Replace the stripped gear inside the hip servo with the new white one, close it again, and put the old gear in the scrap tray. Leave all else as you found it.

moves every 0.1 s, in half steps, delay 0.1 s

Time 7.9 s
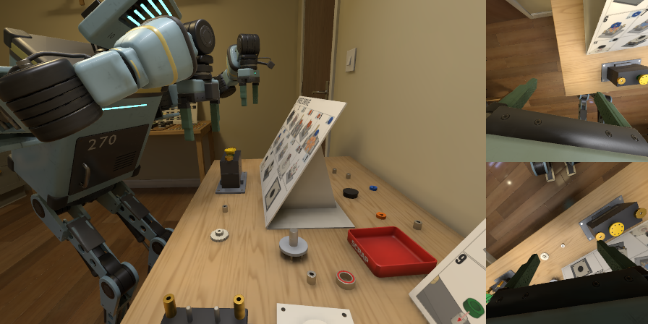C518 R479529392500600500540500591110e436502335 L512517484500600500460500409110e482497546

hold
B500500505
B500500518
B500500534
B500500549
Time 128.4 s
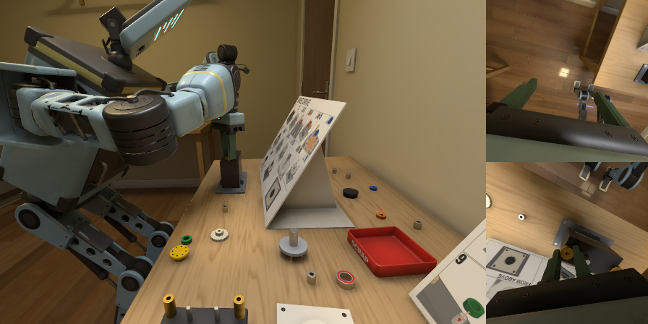C518 R492550411499600500441499581023e463516343 L490517530500600500494500400110e439496579

hold
hold
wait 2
R500498500e500488498
Re499484496
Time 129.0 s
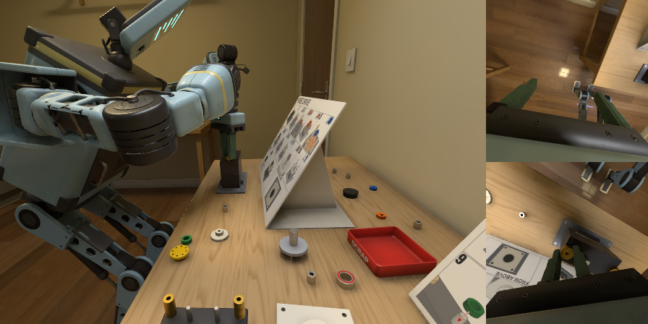C518 R492550411499600500440499580023e463516343 L490517530500600500494500400110e439496579

R500500500e500504500
hold
hold
hold
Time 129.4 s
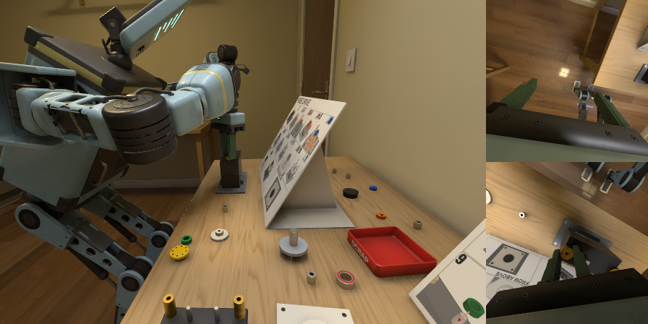C518 R492550411499600500440499580023e463515343 L490517530500600500494500400110e439496579

hold
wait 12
R500500500500500500515
R500500500500500500513
hold
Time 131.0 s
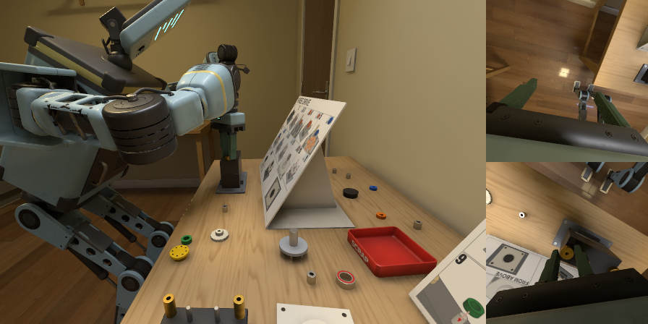C518 R492550411499600500440499580036e463515343 L490517530500600500494500400110e439496579

hold
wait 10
R500500500500512500500
R500500500500536500500
R500500500500554500500
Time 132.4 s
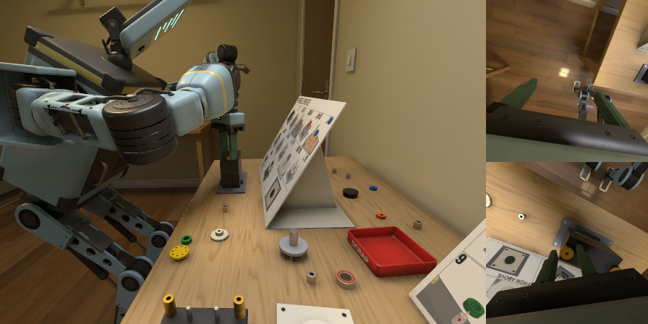C518 R492550411499600500446499584036e463515343 L490517530500600500494500400110e439496579

R500500500500560500500
R500500500500562502500
R500500500500562502500
R500500500498562500500
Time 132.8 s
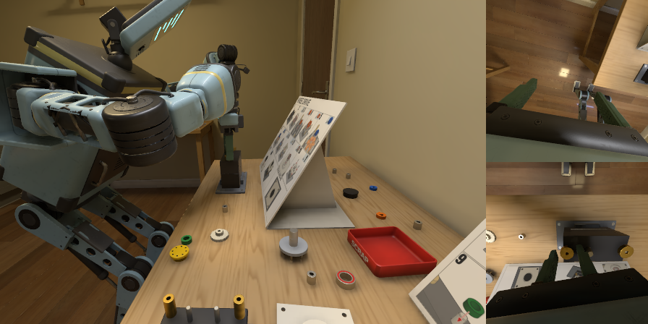C518 R492550411498600501489499599036e463516343 L490517530500600500494500400110e439496579

R498500500498560500500
R498500500500560500500
R500500500500562500500
R500500500500562500500
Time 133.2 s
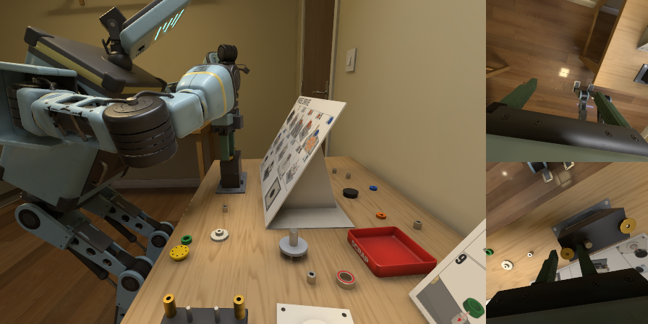C518 R492550411498600501535500594036e463517343 L490517530500600500494500400110e439496579

R500500502500562502500
R500500500500562502500
R500500500500560500500
R500500500500560500500
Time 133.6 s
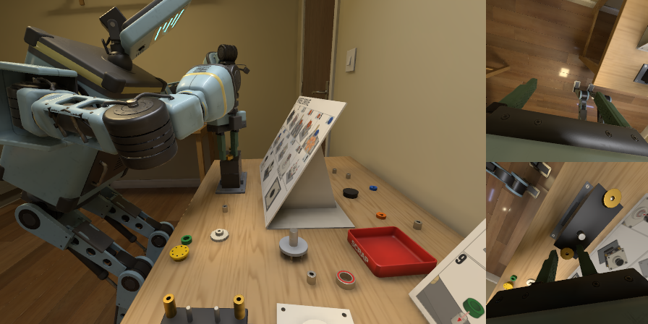C518 R492550411498600502573500568036e462517343 L490517530500600500494500400110e439496579

R500500500500562500500
R502500500500562500500
R502500500500562500500
R500500500498562502500
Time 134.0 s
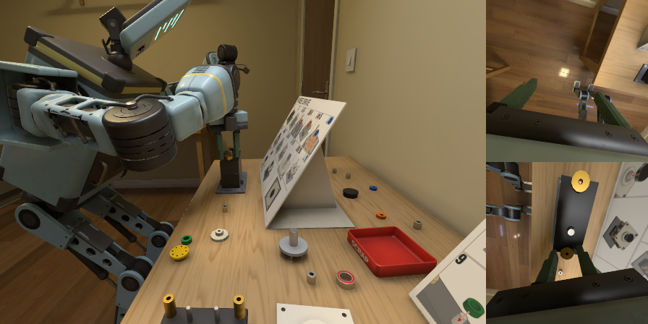C518 R492550411499600502596500528036e462518343 L490517530500600500494500400110e439496579

R500500500498560502500
R500500500500560500500
R500500500500562500500
R500500500500562500500
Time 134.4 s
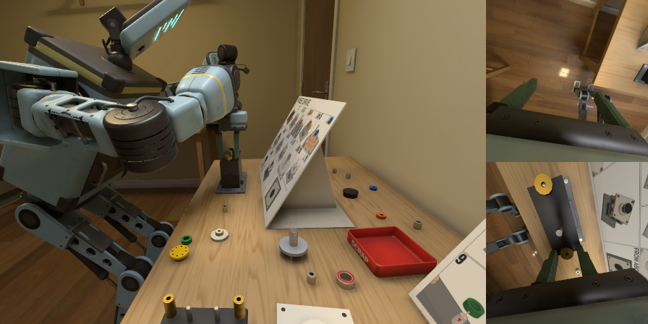C518 R492550411499600502598501482036e462519343 L490517530500600500494500400110e439496579

R500500500500560500500
R500500500498560500500
R500500500498562500500
R500502500500562500500
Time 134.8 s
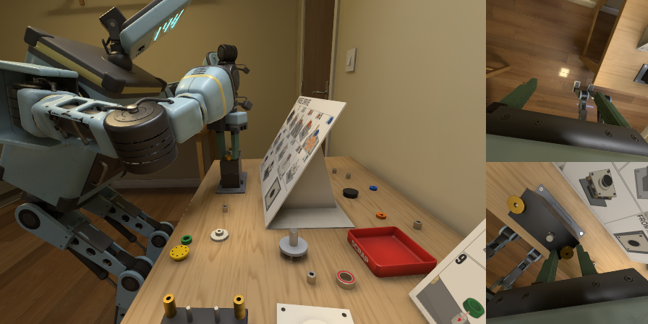C518 R492550411500600502580501440036e462519343 L490517530500600500494500400110e439496579

R500502500500550500500
R500500500500526500500
hold
hold
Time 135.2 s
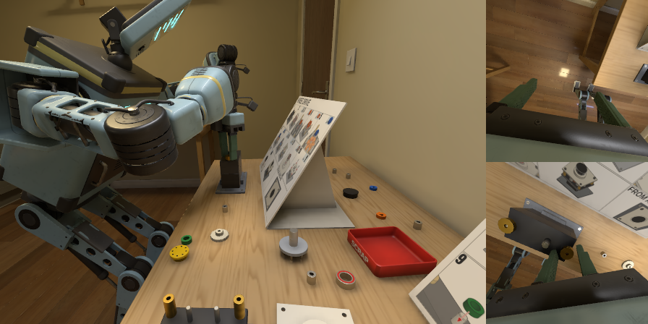C518 R492550411501600502559501419036e462520343 L490517530500600500494500400110e439496579

hold
R500500502
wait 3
R500500500500500500494
hold
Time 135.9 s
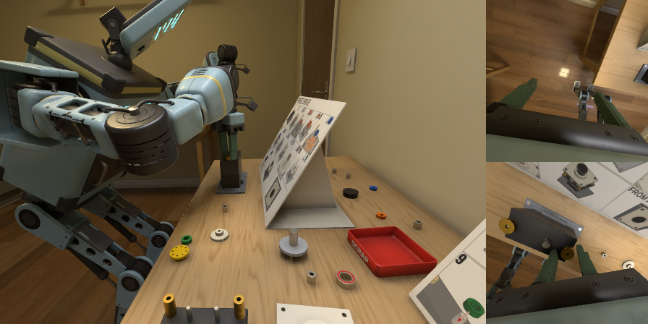C518 R492550411501600502559501420036e462520344 L490517530500600500494500400110e439496579

R500500500500500500494
hold
R500500500500500500494
hold
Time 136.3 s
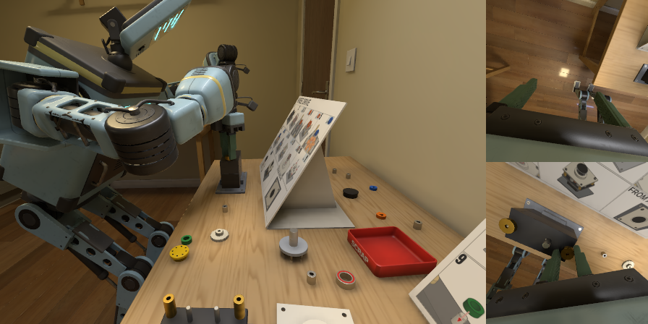C518 R492550411501600502559501420026e462520344 L490517530500600500494500400110e439496579

R498500500500500502494
hold
hold
hold
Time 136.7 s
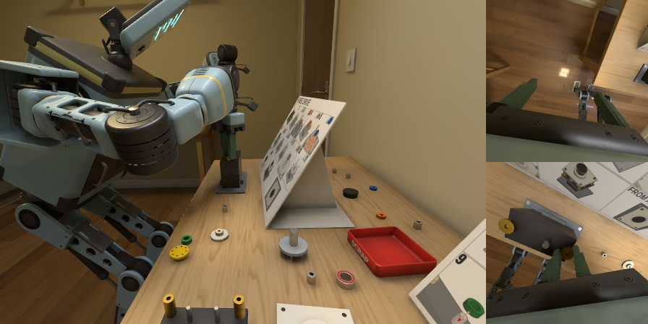C518 R493550411500600501559501419023e462520344 L490517530500600500494500400110e439496579

R500500500500500500500
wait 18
R500500500500484500500
R500500500500452500500
R500500500502430498500
R500500500502422498500
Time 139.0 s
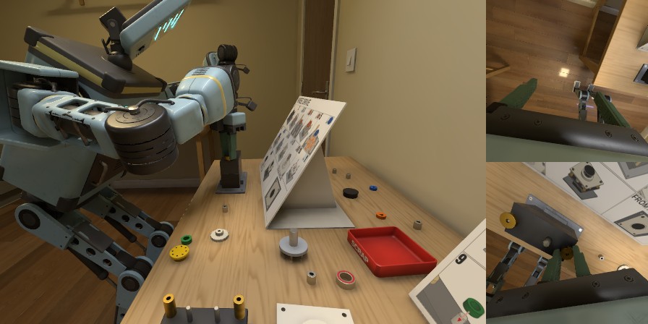C518 R493550411500600501572501430023e462520344 L490517530500600500494500400110e439496579

R498500500500420500500
R498500500500420500500
R498500500500422500500
R500500500500422500500
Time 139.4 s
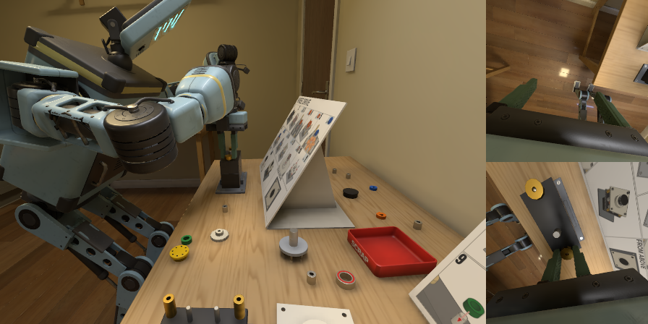C518 R492550411500600502598501482023e462519343 L490517530500600500494500400110e439496579

R500500500502420498500
R500500500502420498500
R500500500500420500500
R500500500500420500500
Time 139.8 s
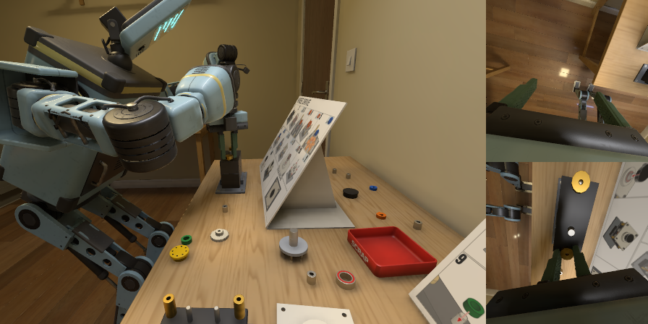C518 R492550411499600502591500541023e462518343 L489517530500600500494500400110e439496579

R500500500502422498500
R500500500502422498500
R500500500502420498500
R500500500500420500500
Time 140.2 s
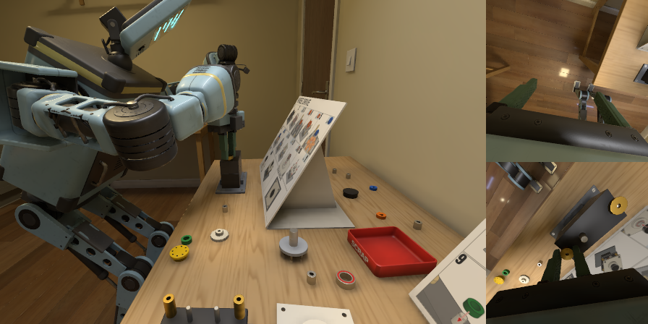C518 R492550411498600502553499585023e462518343 L490517530500600500494500400110e439496579

R500500500500422500500
R500500500502420500500
R500500500502420500500
R500500500502420498500
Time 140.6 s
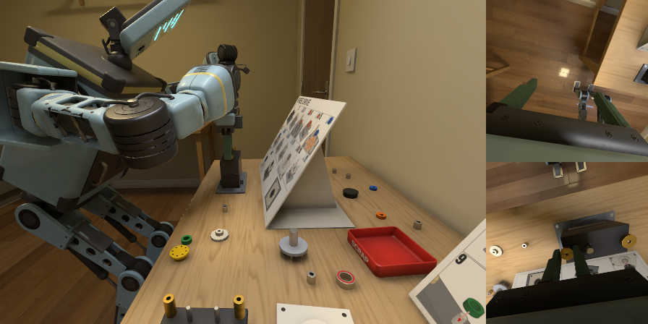C518 R492550411498600501496499600023e463517343 L490517530500600500494500400110e439496579

R500500500502420498500
R500500500502436500500
R500500500500468500500
hold
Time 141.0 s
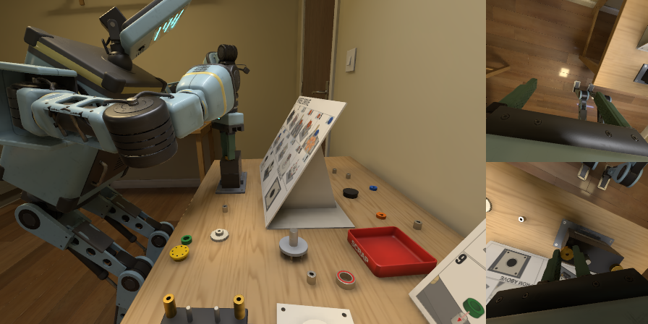C518 R492550411498600500441499581023e463517343 L490517530500600500494500400110e439496579

hold
R500500500500500500500
hold
R500498500e500490498
Re499486496
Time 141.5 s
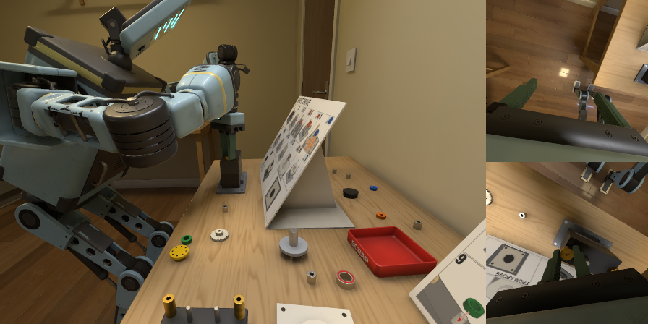C518 R492550411499600500440499580023e463517343 L490517530500600500494500400110e439496579

R500500500e500502500
hold
hold
hold
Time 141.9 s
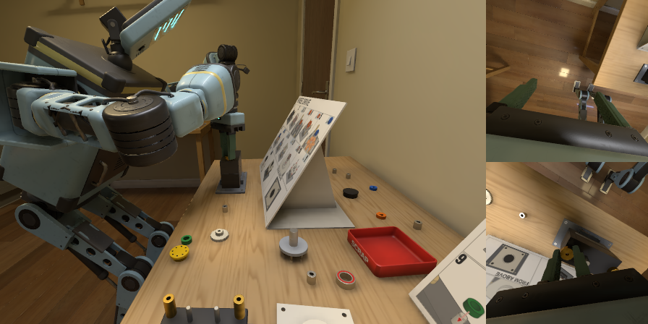C518 R492550411499600500440499580023e463516343 L490517530500600500494500400110e439496579

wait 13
R500500500500500500514
hold
hold
hold
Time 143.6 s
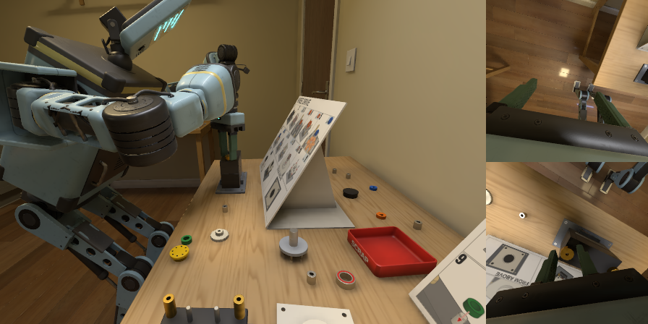C518 R492550411499600500440499580037e463516343 L490517530500600500494500400110e439495579

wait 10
R500500500500512500500
R500500500500536500500
R500500500500554500500
R500500500500560500500
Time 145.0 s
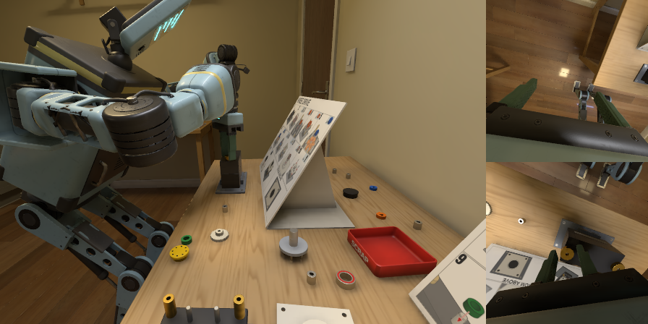C518 R492550411499600500456499590037e463516343 L490517530500600500494500400110e439496579

R500500500500562502500
R500500502500562502500
R500500502500562500500
R502500500498562500500
